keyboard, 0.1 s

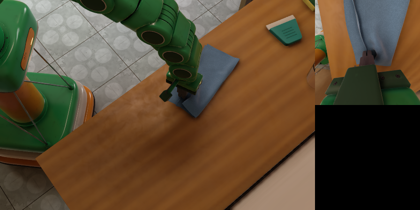R 43 1053 473, 0 100 0, 89 0 -46, 2. Camera 1073, -3 92 38, 100 4 0

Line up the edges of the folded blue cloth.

> a2 w1
